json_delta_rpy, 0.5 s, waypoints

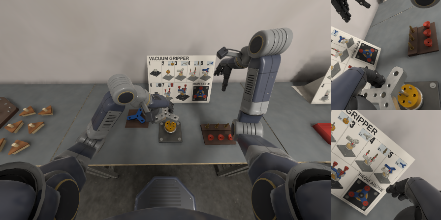R 547 -263 257, 0 0 -100, 100 0 0, 96, tips 15 -12 123, 21 106 124, 4 106 125, -13 107 122, -28 104 102. L 396 17 172, 0 -1 -100, -56 83 0, 78, tips 16 -2 125, 23 -95 126, 7 -95 126, -10 -43 56, -22 -42 50. Base. Head 0 52. Camera 109 -1 589, 61 0 -79, 0 -100 0

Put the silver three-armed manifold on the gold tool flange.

{"right": {"position": {"x": -0.2, "y": 0.0, "z": 0.1}, "rotation": {"roll": 0.0, "pitch": -0.1, "yaw": 0.0}}, "left": {"position": {"x": -5.5, "y": -27.4, "z": -19.9}, "rotation": {"roll": -0.6, "pitch": 0.1, "yaw": -2.9}, "grip": 0.67, "thumb": {"thumb_x": 2.0, "thumb_y": -33.0, "thumb_z": -3.0}, "index": {"index_x": 0.5, "index_y": 17.0, "index_z": 1.0}, "middle": {"middle_x": -2.5, "middle_y": 16.0, "middle_z": -1.0}, "ring": {"ring_x": -0.1, "ring_y": -0.2, "ring_z": -0.4}, "little": {"little_x": 0.4, "little_y": 0.0, "little_z": 0.1}}, "base": {"forward": 0.1, "left": 0.0, "turn_left": 0.0}}
